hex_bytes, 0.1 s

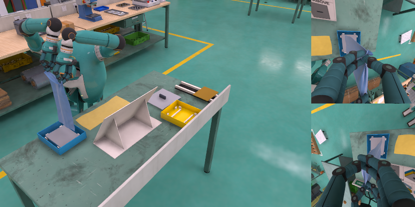R -581 612 1208, -27 90 -34, 56 43 71, 0, tips 0 -1 143, 12 -5 143, -12 -4 145. L -488 638 1131, -26 91 -33, -57 -42 -71, 0, tips 0 7 145, 12 -4 146, -12 -3 147. Base. Camera 1052, 0 57 82, 100 0 0

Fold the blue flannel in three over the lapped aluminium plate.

800800800800800800FF3800800800800800800800800800800800800800800800FFF800800800800800800800800800800800800
